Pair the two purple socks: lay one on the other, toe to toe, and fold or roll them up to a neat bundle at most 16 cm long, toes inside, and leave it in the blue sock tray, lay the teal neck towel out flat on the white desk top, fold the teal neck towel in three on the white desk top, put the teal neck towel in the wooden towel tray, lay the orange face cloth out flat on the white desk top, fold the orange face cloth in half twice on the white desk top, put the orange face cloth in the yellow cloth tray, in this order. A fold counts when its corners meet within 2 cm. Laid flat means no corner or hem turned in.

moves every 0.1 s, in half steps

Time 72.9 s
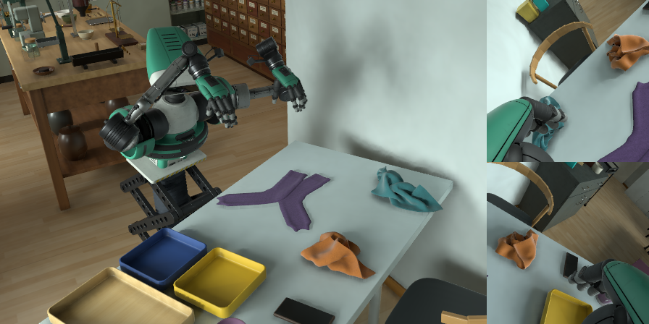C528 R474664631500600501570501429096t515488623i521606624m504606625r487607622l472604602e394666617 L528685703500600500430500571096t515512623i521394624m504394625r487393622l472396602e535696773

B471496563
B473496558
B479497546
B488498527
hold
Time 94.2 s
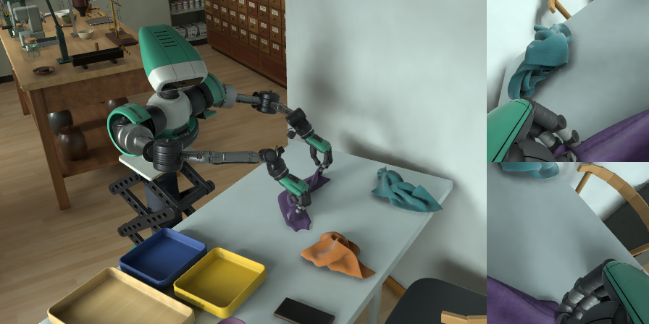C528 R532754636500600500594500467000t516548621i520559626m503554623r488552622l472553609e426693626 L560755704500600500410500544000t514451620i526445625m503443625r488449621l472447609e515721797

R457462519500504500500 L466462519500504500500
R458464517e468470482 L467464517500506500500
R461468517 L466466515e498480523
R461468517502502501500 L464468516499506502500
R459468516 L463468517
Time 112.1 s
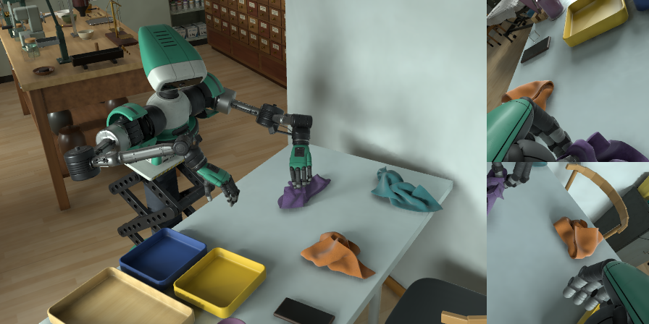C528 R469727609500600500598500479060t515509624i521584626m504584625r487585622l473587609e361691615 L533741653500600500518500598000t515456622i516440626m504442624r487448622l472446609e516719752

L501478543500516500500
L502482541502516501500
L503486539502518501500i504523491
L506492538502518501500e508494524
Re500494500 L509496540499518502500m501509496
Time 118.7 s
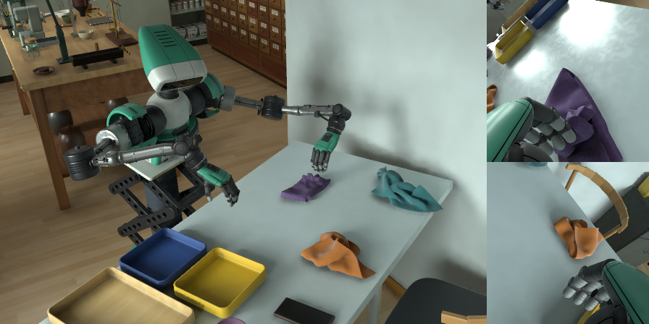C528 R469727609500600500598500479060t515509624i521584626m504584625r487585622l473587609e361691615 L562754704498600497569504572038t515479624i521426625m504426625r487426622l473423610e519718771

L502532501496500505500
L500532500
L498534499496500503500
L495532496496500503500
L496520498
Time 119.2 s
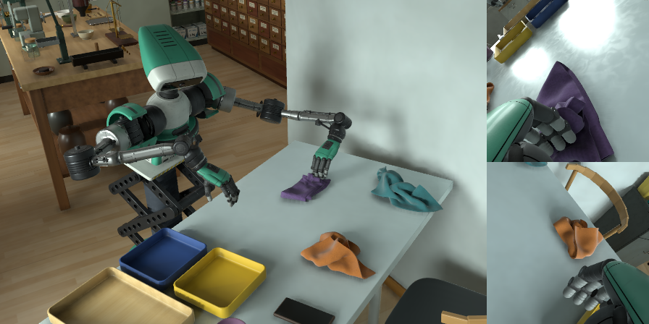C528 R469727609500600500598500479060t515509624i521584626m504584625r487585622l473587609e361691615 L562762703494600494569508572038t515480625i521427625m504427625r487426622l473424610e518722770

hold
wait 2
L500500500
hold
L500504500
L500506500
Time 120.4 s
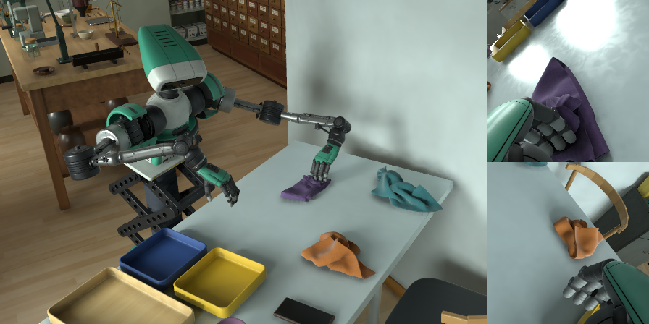C528 R469727609500600500598500479060t515509624i521584626m504584625r487585622l473587609e361691615 L561766703494600494569508572038t515480625i521427625m504427625r487426622l473424610e518723770

L500506500
L500508500
L498508499t500498500m500501500r500504500l500502500
Lt501493499i500503500m500502500r500506500l500506500
L496508498t501485497i499507499m500504499
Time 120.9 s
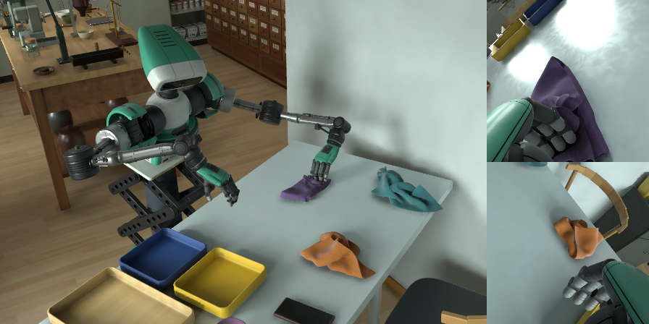C528 R469727609500600500598500479060t515509624i521584626m504584625r487585622l473587609e361691615 L561766703495600494569508572036t515479624i521428625m504428625r487430622l473428610e518723770

Lt502474493i499512497m500506498
L495506496t502475493i499512497m500507498r500503500l500503500
Lt503475490i500516496m500509498r500503500l500503500
L496504498t502483493i500513497m500508499r500504500l500504500
L496504498t501490496i500511497m500507499r500504500l500504500
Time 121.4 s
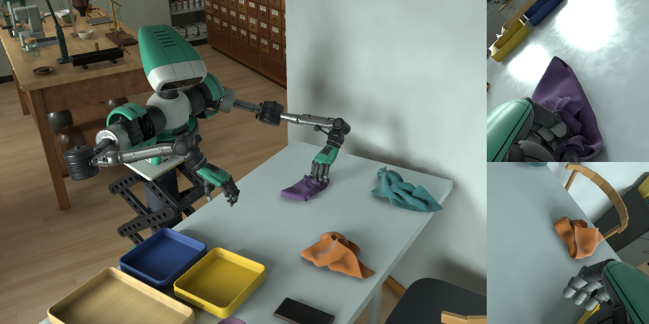C528 R469727609500600500598500479060t515509624i521584626m504584625r487585622l473587609e361691615 L560767702494600494569509572000t517453618i521439624m504437623r487436622l473433610e518724770

L496506498t501493498i499510498r500505500l500505500
L496506498t500494498r500504500l500505500
L496508498t501491497i500511497m500505499r500504500
L496508498t501491497l500503500
L495508496t502484493i500515495m500506499r500502500
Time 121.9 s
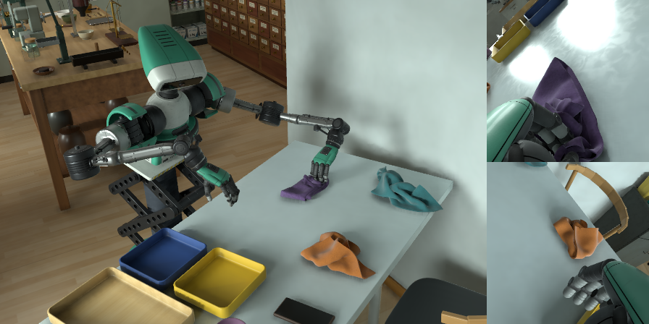C528 R469727609500600500598500479060t515509624i521584626m504584625r487585622l473587609e361691615 L560767701494600493569509572000t517454619i521440624m504440623r487441622l473439610e518724770

Lm500506498r500502500l500502500
L495508497t502481491i499517494m500507498r500502500l500502500
L495508497t502480489m501507497r500502500
Li498518493m501508498r500502500l500502500
Lt502479489i498519493r500502500
L498508499l500502500
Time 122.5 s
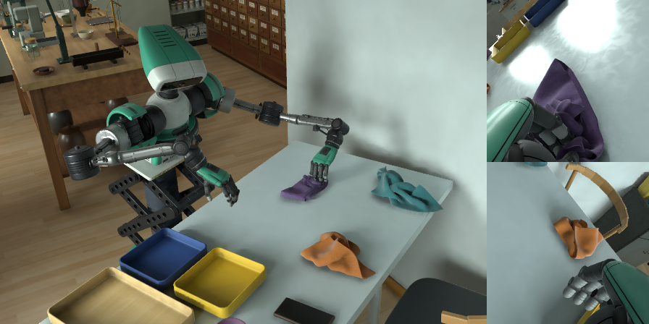C528 R469727609500600500598500479060t515509624i521584626m504584625r487585622l473587609e361691615 L559766700494600493569509572000t517454620i521440625m504443624r487445622l472443610e517724770

Lm500508497r500502500
Lt502477488i498520492l500502500
Lr500502500
Lm501508497
L500508500i501521491m501509496l500501499
hold
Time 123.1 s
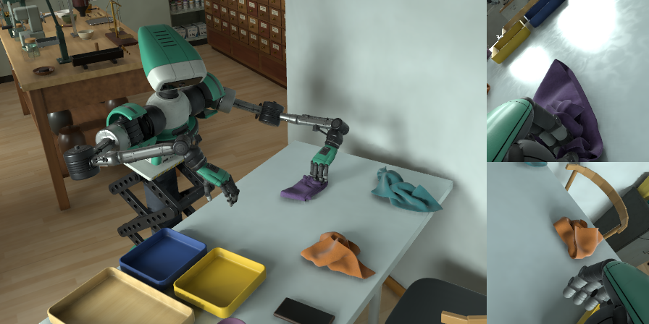C528 R469727609500600500598500479060t515509624i521584626m504584625r487585622l473587609e361691615 L559766700494600493569509572000t517453620i522440626m504443625r487447622l472445609e517724770

Li500522491r500501500
Lt503477487
Li496520492
Lt503477487
hold
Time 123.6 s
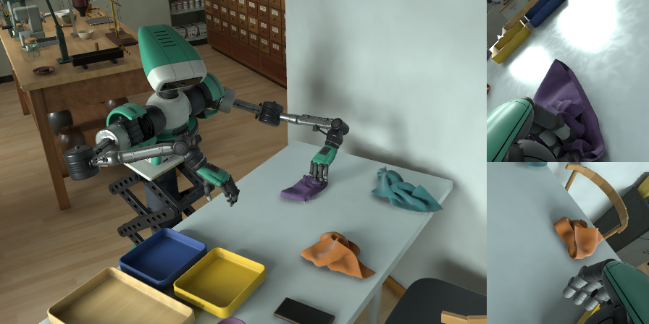C528 R469727609500600500598500479060t515509624i521584626m504584625r487585622l473587609e361691615 L559766700494600493569509572000t517453620i524442626m504443625r487448622l472446609e517724770

Ll500501500
Lt503476487
L499506502
L497494501504500497500
L496480498506500496500m500510496
L496470498507500495500i495520491r500501500
L495464496507500495500
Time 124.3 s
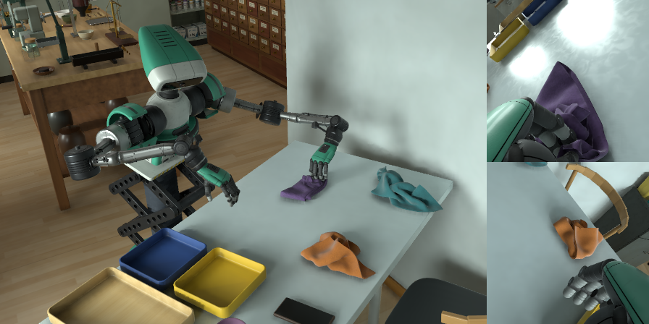C528 R469727609500600500598500479060t515509624i521584626m504584625r487585622l473587609e361691615 L558762700497600497569504572000t515452620i521441626m503444625r487448622l472446609e518723770

L495464496507500495500i496521491
L496466494507500495500t505476487i500522491
L497480496m502510495l500501500
hold
Li500523490r500501500
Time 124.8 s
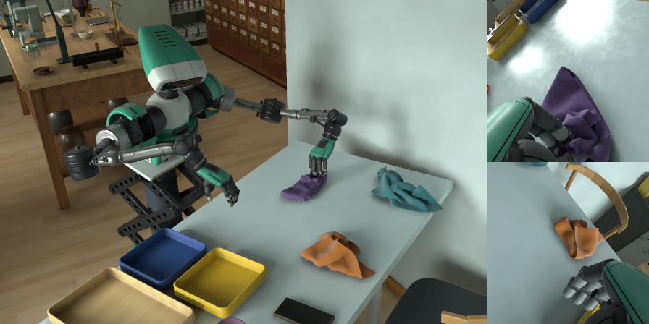C528 R469727609500600500598500479060t515509624i521584626m504584625r487585622l473587609e361691615 L558757699500600501569499572000t515452621i521440626m504443626r487449622l472447609e519721770

Lm501511494
hold
Lm501511495
hold
hold
Lt505475486
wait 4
Li503524490
L498494499
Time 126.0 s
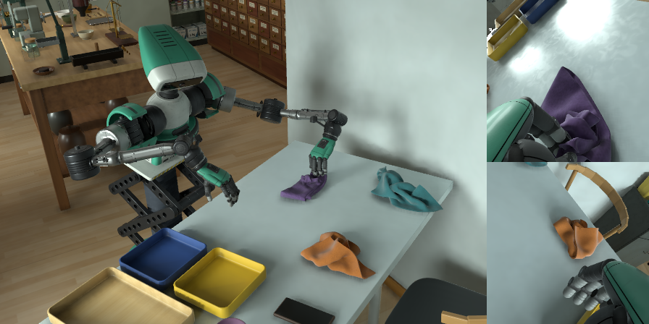C528 R469727609500600500598500479060t515509624i521584626m504584625r487585622l473587609e361691615 L558757699500600501569500572000t514452621i517439626m503443626r487450622l472447609e519721770

L495484496
L491474491498500499500
L487472489
L487474489
L488476488
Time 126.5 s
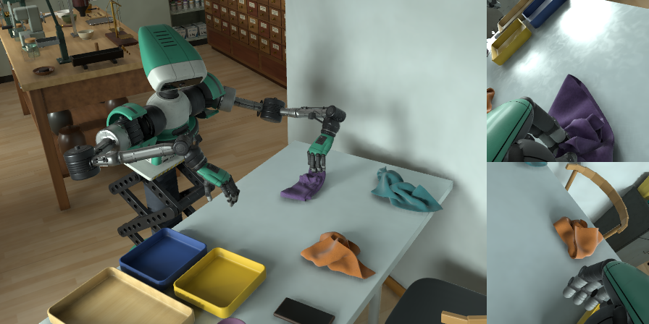C528 R469727609500600500598500479060t515509624i521584626m504584625r487585622l473587609e361691615 L556752697500600500569500572000t514452621i516439626m503443626r487450622l472447609e519720770

L486478487499502502500
L485478486
L485480484
L486482482
L485484481500498500500
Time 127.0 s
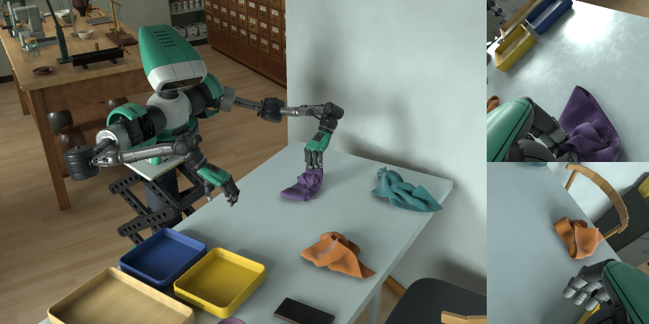C528 R469727609500600500598500479060t515509624i521584626m504584625r487585622l473587609e361691615 L553747693500600500570500572000t514452621i516439626m503443626r487450622l472447609e519719768

L482486478
L480486477
L480486477
L479488479500498500500
L480492477
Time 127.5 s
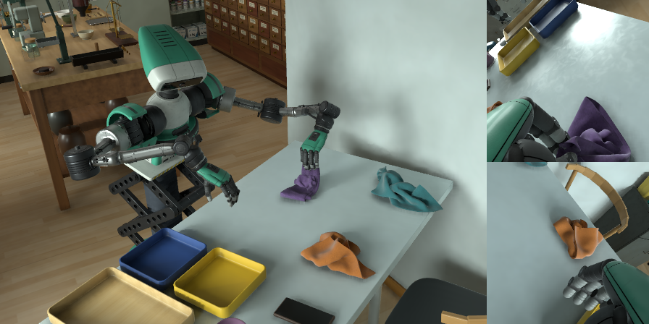C528 R469727609500600500598500479060t515509624i521584626m504584625r487585622l473587609e361691615 L548744688500600500569500572000t514452621i516439626m503443626r487450622l472447609e519719765

L480496477498498499500
L480500477498498499500
L481502480500496500500
L481504480
L482508478500496500500e500502496
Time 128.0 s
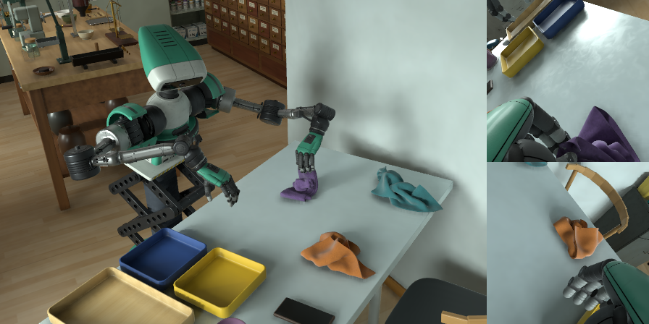C528 R469727609500600500598500479060t515509624i521584626m504584625r487585622l473587609e361691615 L543744682500600500567500574000t514452621i516439626m503443626r487450622l472447609e518720763

L482512478500496500500
L481512480500496500500
L481512480500496500500
L483514481498496499500
L485516481498496499500
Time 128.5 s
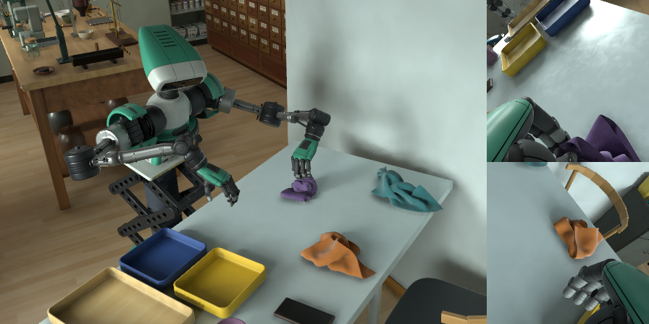C528 R469727609500600500598500479060t515509624i521584626m504584625r487585622l473587609e361691615 L539747677500600500565500576000t514452621i516439626m503443626r487450622l472447609e518722762

L484518483500494500500
L482520482
L483522481500496500500
L483524481500494500500
L487522485
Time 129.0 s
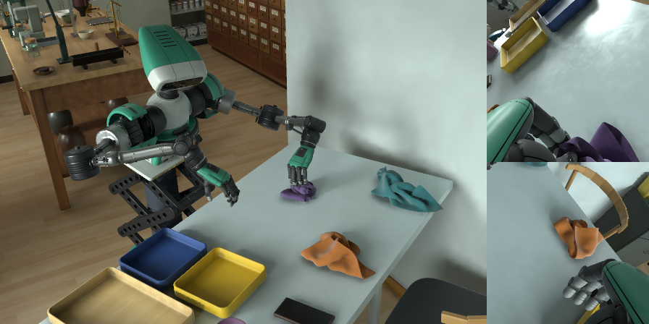C528 R469727609500600500598500479060t515509624i521584626m504584625r487585622l473587609e361691615 L535752673500600500562500579000t514452621i516440626m503443626r487450622l472447609e516725761

L493514492
hold
hold
hold
L498504499
L495512497
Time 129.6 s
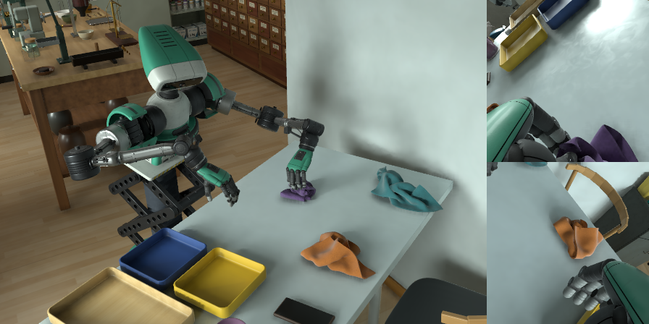C528 R469727609500600500598500479060t515509624i521584626m504584625r487585622l473587609e361691615 L534754671500600500561500580000t514452621i516440626m503443626r487450622l472447609e516726761

L493516497
L494516495500498500500
L494516495
L495516496
L496510498
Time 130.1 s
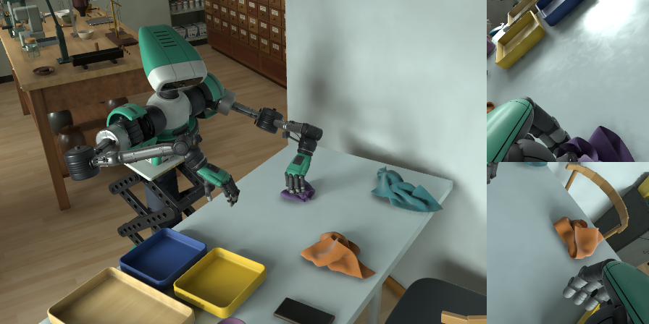C528 R469727609500600500598500479060t515509624i521584626m504584625r487585622l473587609e361691615 L532759670500600500560500580000t514452621i516440626m503443626r487450622l472447609e515728760

hold
hold
hold
L501498498t505478488i503523491m501510495r500499500l500500501
R502500501 L504498497t503491496i503516495m501506497r500496500l500497501
L500492496498500499500t501511502i504502498m501496499r500489500l500491500
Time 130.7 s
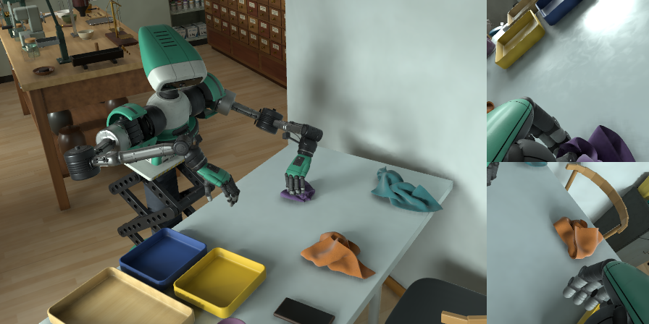C528 R469727609500600500598500479060t515509624i521584626m504584625r487585622l473587609e361691615 L532759669500600500560500580000t515453621i518440626m504443626r487448622l472446610e515728760

Rt500499500i500501500m500501500r500501500 L498486495t501512503i504502499m501499499r500493500l501494500
R503498504 L496474494t500518503i503496499m500492500r500492499l500491500
R506498510t500498500i500502500m500502500r500502500l500502500 L498466495500498500500i502497500m500497500r500497500l500496500
R511498514t500497500i500502500m500502500r500503500l500500501 L499460497500496500500t500510501i501492500m500492500r500492500l500493500
R516500517i500502500m500502500l500503500 L499456502500494500500t500502500i500498500m500498500r500496500l500496500
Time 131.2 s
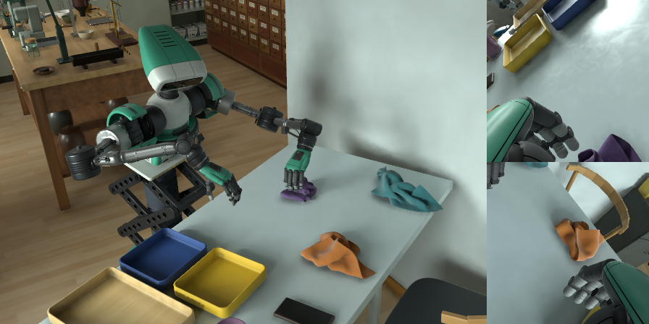C528 R471727611500600500598500479064t514507624i521586626m504586625r487587622l473589609e363691615 L532752668500600499559500581021t515472624i522436625m504436625r487436622l472435609e515726759

R523500522t500496500i500503500m500503500r500504500l500501500 L505454509500490500500t500505500i499493500m500493500r500492500l500492500
R526502528500502500500t501498500r500502500l500503499 L510456516499484502500t500501500i499498500m500498500r500497500l500496500
R530502535500504500500t501496500i500505500m500505500r500504500l500504499 L521456526499478502500t500507500i500492500m500493500r500492500l500492500
R537502538500506500500t500498500i500503500m500503500r500502500l500503499e536484495 L529456536500472500500t500502500i500498500m500498500r500498500l500498500e513482542
R542502542500508500500t500495500i500505500m500505500r500505500l500504498 L537458547500468500500t500507500i500493500m500493500r500493500l500493500
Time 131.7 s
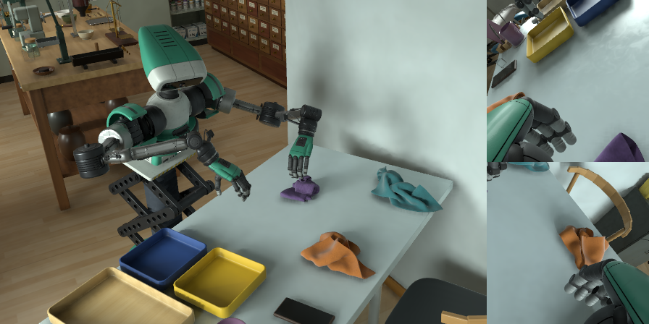C528 R478727618500600500597500476073t515503624i521591626m504591625r487591622l473593608e370689614 L536741674500600499543501590033t515477624i521429625m504429625r487428622l472427609e518723764

R544502546498508499500t500497500i500502500m500502500r500502500l500502499 L541462553500466500500t500502500i500498500m500498500r500499500l500498500
R547506550500508500500t500494500i500505500m500505500r500505500l499505498 L541466553500466500500t500507500i500493500m500493500r500493500l500493500
R548506548500508500500t500497500i500502500m500502500r500503500l499504498 L542468551502466501500t500502500i500498500m500498500r500498500l500498500
R548506548500508500500t500495500i500505500m500505500r500505500l499506497 L541472549502468501500t500507500i500493500m500493500r500493500l500493500
R548506548499506497500t500498500i500502500m500503500e560482505 L539476548500470500500t500502500i500499500m500498500r500499500l500498500
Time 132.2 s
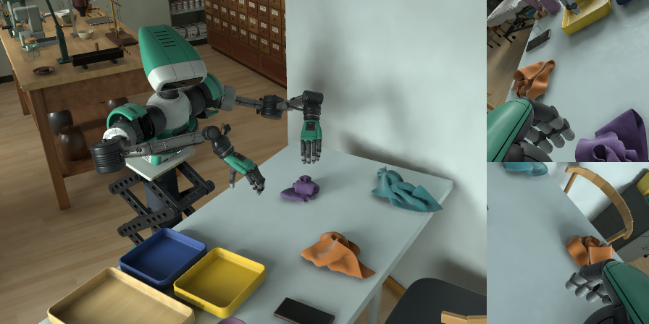C528 R490729630499600500595501469086t515496624i521597626m504597625r487598622l472597606e384685613 L547733687500600499516500599047t515484624i521422625m504422625r487422622l472419610e519720777

R551508551501506498500t500496500i500504500m500505500r500504500l500504498 L538478550500472500500t500505500i500495500m500495500r500495500l500495500e500488542
R551510551500508500500m500503500 L540478551500472500500t500502500i500499500m500499500r500499500l500499500
R552508554500508500500t500496500i500504500m500504500r500504500l500503499 L542474551500472500500t500504500i500496500m500497500r500496500l500497500
R551514556500508500500 L539484552500470500500t500502500i500498500r500498500
R553514555501508498500t500497500i500503500m500503500r500503500l500502499 L541484553500470500500t500503500i500497500m500497500r500497500l500497500
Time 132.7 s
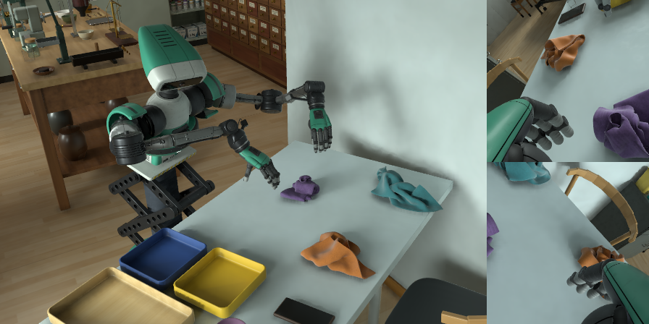C528 R503732643499600501593501463096t515491624i521602625m504602625r487603622l472602604e400681616 L557728699500600499491501600055t515488624i521418625m504418625r487418622l472415610e519717787

R557516557498508499500m500503500r500503500l500502499 L543484554500470500500
R558518559498508499500t500498499i500502499 L546484556500472500500t500502500i500498500m500498500r500498500
R556518563500510500500t500498500i500502499m500502500r500503500l500503498 L545484558500472500500t500502500l501499500
R558516564501510498500i500503499m500502500 L545488558502472501500m500499500
R557514561501508498500 L542490551503472499500
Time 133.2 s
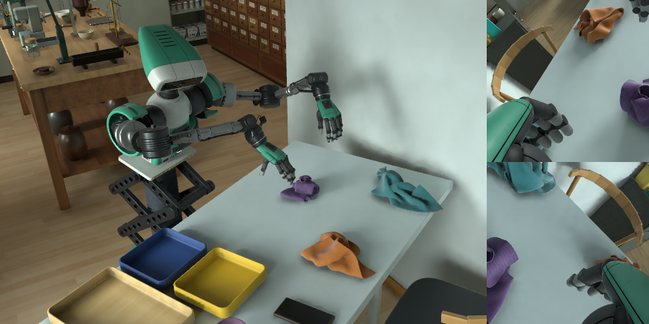C528 R518736659500600501590501456096t515489623i521602625m504606625r487607622l472602604e420681624 L568724713500600499466501594059t515490624i521416625m504416625r487416622l473413610e517714796

R538510541 L527496531501482498500
R515504516498502499500 L512498512
hold
R498498499 L496496498500500500500
L498498499
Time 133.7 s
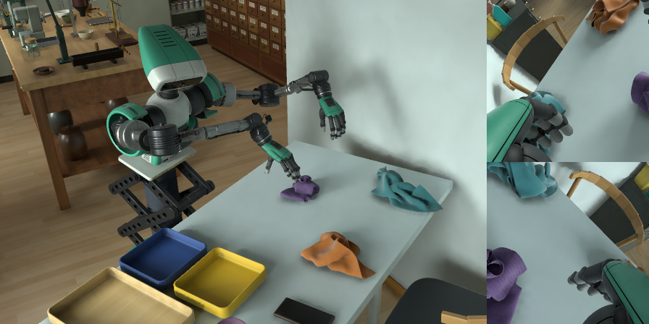C528 R521737662500600500589500455096t515488623i521605625m504606625r487607622l473602604e426681628 L570724716501600499461501592060t515491624i521416625m504416625r487416622l473413610e517714798

hold
hold
hold
hold
hold
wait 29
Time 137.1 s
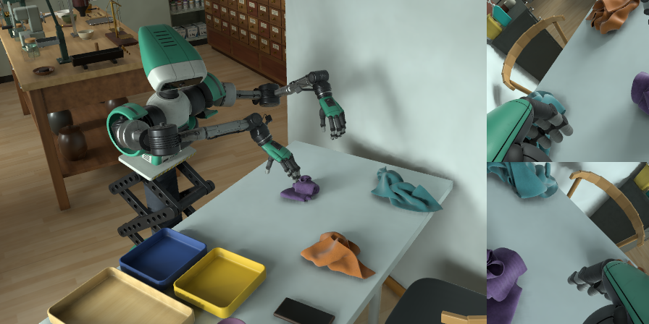C528 R521737662500600500589500455096t515488623i521605625m504606625r487607622l472603603e426681628 L571724716501600499461501592060t515491624i521416625m504416625r487416622l473413610e517714798

R506498505500488500500t500502501i500498501m500497500r500497500l500499501
R514498511500474500500t500505502i500497501l500497502
R518498513501466498500i500495501m500495500r500496500
R520498514501466498500t500507501i500495500m500495500r500496500l500497502
R518500513500468500500i500496500m500495500r500496500l500497501
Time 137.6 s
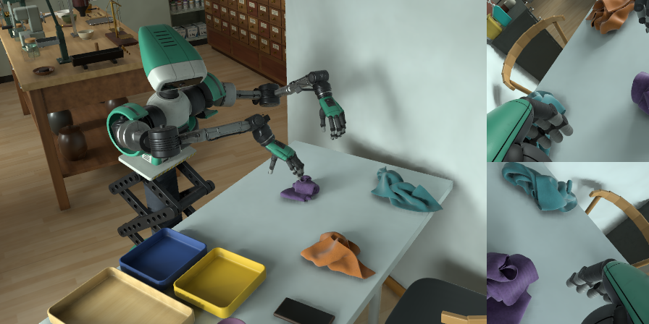C528 R525737664500600500596500473092t515493625i521599626m504601625r487602622l472600605e426683628 L571724716501600499461501592060t515491624i521416625m504416625r487416622l473413610e517714798

R519502516500466500500t500504500i500496500m500495500r500496500l500496502
R520502514501466498500t500503500i500496500m500495500r500496500l500499501
R520502514501466498500t500503500i500498500m500499500r500493500l500497501
R517502515500468500500t500516501i500492501m500496500r500494500l500497502
R517502515500468500500t500503500i500497500m500496500r500497500l500497501
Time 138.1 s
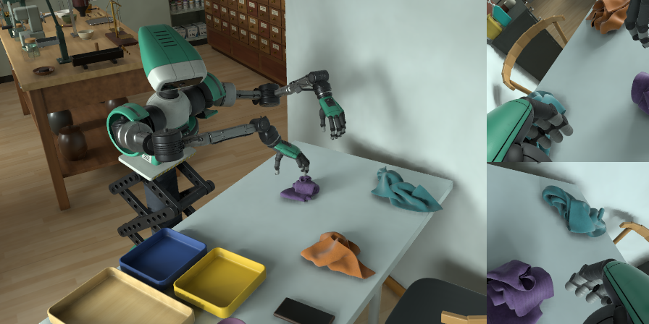C528 R529737668500600500600500500081t515499625i521595626m504596625r487595622l473594607e429687629 L571724716501600499461501592060t515491624i521416625m504416625r487416622l473413610e517714798

R518502518502468501500t500502500i500497500m500495500r500496500l500498501
R519502516503468499500t500498499i500499499m500495500r500496500l500496501
R518502518501468498500i500497499m500495500r500496500
R516504517498470499500i500496500m500495500r500496500l500496501
R510502512500482500500t500503500i500496500m500496500r500496500e513504511
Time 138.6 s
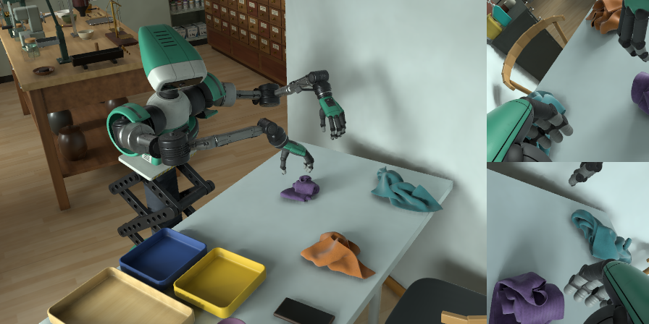C528 R534738672500600500596500529068t515505625i521588625m504588625r487589622l473589609e433691632 L571724716501600499461501592060t515491624i521416625m504416625r487416622l473413610e517714798

Rt500504500m500499500
Rt500513500i500493500m500497500
Rt500502500i500499500m500499500
Rt500507500i500496500m500496500
Rt500495500i500503500m500500499
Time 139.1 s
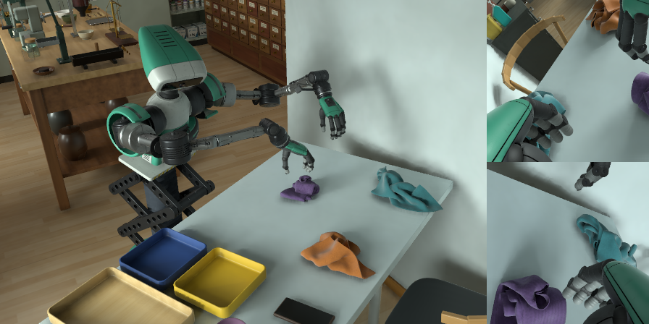C528 R534738673500600501595500532056t515512625i521583625m504584625r487586622l473588609e434691633 L571724716501600499461501592060t515491624i521416625m504416625r487416622l473413610e517714798

Ri500502500m500501500
R506502505500502500500t500499500i500499500m500499500r500495500l500495500
R517508515498506499500t500508499i500495500m500497500r500494500
R526516524498508499500t500501500i500498500m500498500r500499500l500499500
R529520527498510499500t500503500i500498500m500498500r500498500l500499500
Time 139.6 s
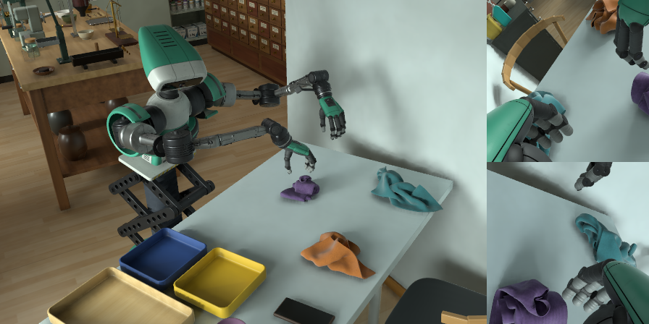C528 R537740675500600500596500529051t515515624i521581625m504582625r487581622l473583609e436691636 L571724716501600499461501592060t515491624i521416625m504416625r487416622l473413610e517714798

R526522524500508500500t500499500m500498500
R524522520500508500500
R520522514500506500500t500499500
R514522511
R509524509498502499500
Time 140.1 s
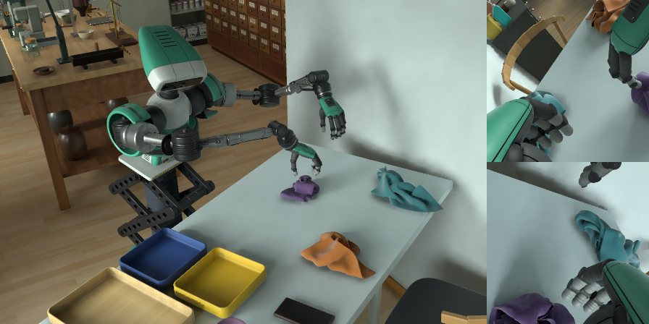C528 R543746680500600500597500523052t515514624i521580625m504580625r487580622l473582609e442693642 L571724716501600499461501592060t515491624i521416625m504416625r487416622l473413610e517714798

R507524508
R506526505
R505528503
R504532502
R504534502
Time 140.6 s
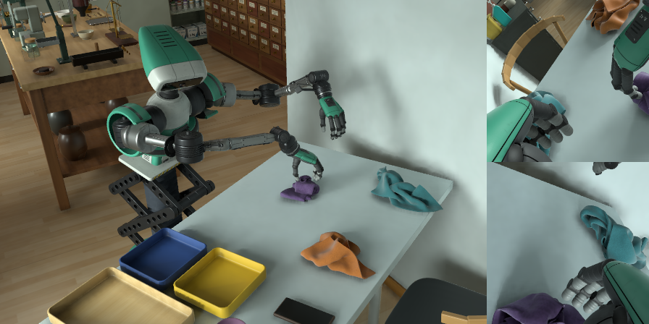C528 R545752681500600499597500523052t515513625i521580625m504580625r487580622l473582609e443697644 L571724716501600499461501592060t515491624i521416625m504416625r487416622l473413610e517714798

R501528503
hold
hold
R500498500
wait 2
Rt500504500i500495500m500496500r500495500l500497500
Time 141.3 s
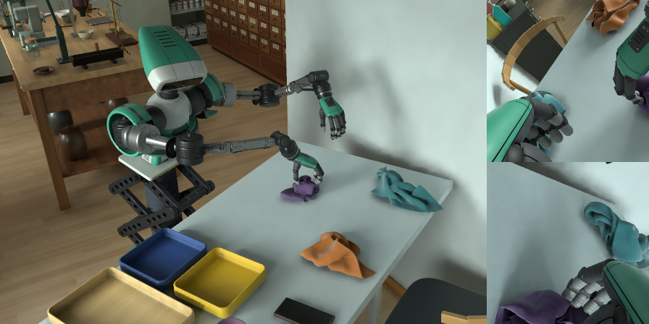C528 R545757681500600499597500523052t515513625i521580625m504580625r487580622l473582609e444698644 L571724716501600499461501592060t515491624i521416625m504416625r487416622l473413610e517714798

Rt500505500m500495500l500496500
Ri500495500r500495500l500492500
Rt500504500i500495500m500495500r500494500l500496500
Rt500508500i500494500m500492500r500494500l500494500
Rt500510500r500494500
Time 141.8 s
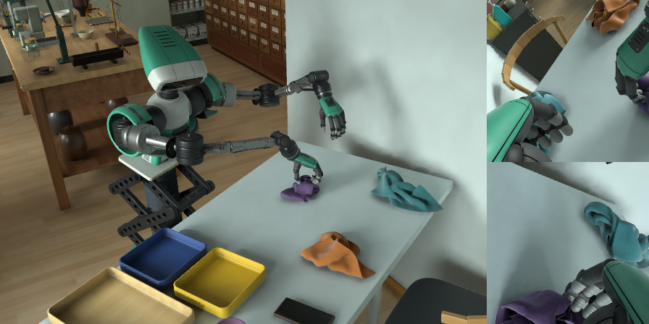C528 R545757681500600499597500523038t515520625i521572626m504573625r487572622l473575609e444698644 L571724716501600499461501592060t515491624i521416625m504416625r487416622l473413610e517714798

Rt500511500i500492500m500493500r500492500l500492500
Rt500510500i500495500m500495500l500490500
Rt500505500i500494500m500495500r500494500l500495500
Rt500504500i500494500m500495500r500494500l500494500
Rt500505500i500494500m500495500r500494500l500494500
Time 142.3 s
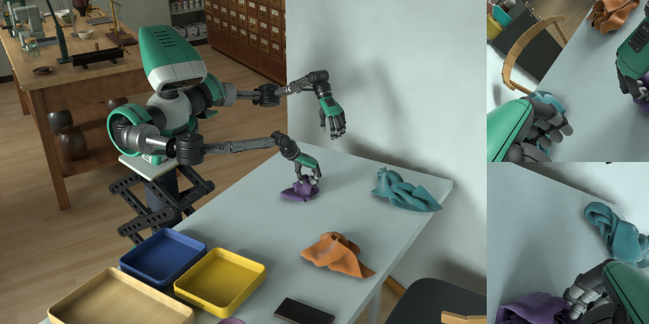C528 R545756681500600499597500523017t515531625i521564626m504564625r487563622l472565610e444698644 L571724716501600499461501592060t515491624i521416625m504416625r487416622l473413610e517714798

Ri500494500m500495500r500494500
Rt500506500i500494500m500495500r500494499l500494500
Rt500506500i500494500m500495500r500494499l500494500
Rt500506500i500493500m500495500r500494500l500494500
Rt500506500i500493500m500495500r500495500l501494499
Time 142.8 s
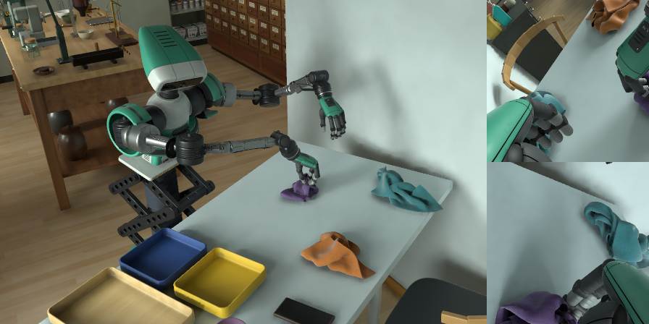C528 R545756681500600499597500523002t515539625i521555626m504556626r487554622l472555610e444698644 L571724716501600499461501592060t515491624i521416625m504416625r487416622l473413610e517714798

Rt500507500i500492499m500495500r500495500l501494499
Rt500508499i500492498m500494500r500495500
Rt500506499i499495499m500494500
Rt501506498m500498499
Rt501513496i499493497m500499498
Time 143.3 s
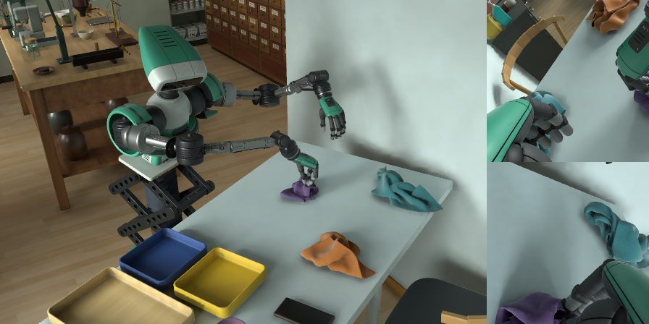C528 R545756681500600499597500523000t514540626i521554627m504549626r487548622l473549609e444698644 L571724716501600499461501592060t515491624i521416625m504416625r487416622l473413610e517714798

R498498499t502517495i499490497m500499498
R495492497500502500500t502519494i499488496m500498499
R490486493
R488484492503502499500
R486486491503502499500
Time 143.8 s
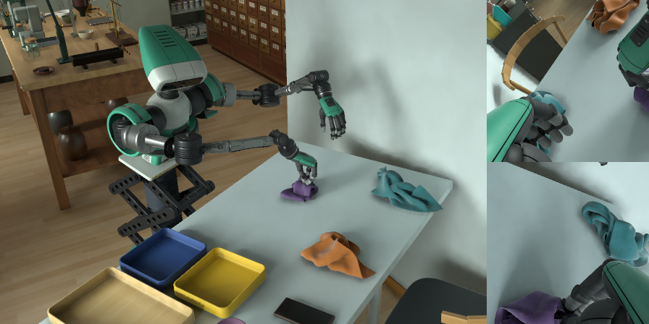C528 R544755680500600500598500522000t514542626i522554627m504550625r487547622l473549609e442697642 L571724716501600499461501592060t515491624i521416625m504416625r487416622l473413610e517714798

R487488489500504500500
R486490489
R486492487500504500500
R487494489
R487496489502504501500
